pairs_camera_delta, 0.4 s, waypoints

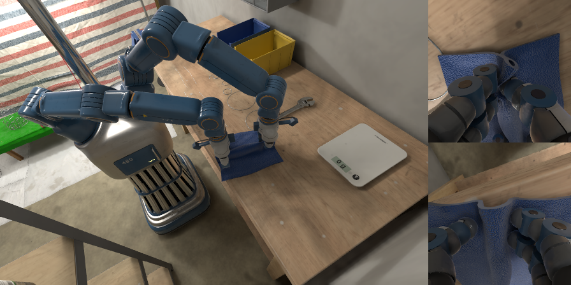R 36 40 739, 21 54 82, -12 -81 57, 33, tips 0 -35 115, 15 20 118, -15 20 118. L 184 -8 722, 14 56 81, 6 82 -57, 0, tips 0 11 118, 16 -8 120, -15 -9 120. Camera 642, -14 -59 -80

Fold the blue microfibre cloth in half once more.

R: position x=+2 y=+2 z=+5 rotation rx=+0.7 ry=+0.1 rz=-0.2 grip=-8 thumb thumb_x=+0 thumb_y=+0 thumb_z=+0 index index_x=+0 index_y=-8 index_z=+0 middle middle_x=+0 middle_y=-10 middle_z=+2 | L: position x=+1 y=+0 z=+0 thumb thumb_x=+0 thumb_y=-17 thumb_z=-12 index index_x=-1 index_y=+12 index_z=-6 middle middle_x=+0 middle_y=+13 middle_z=-7
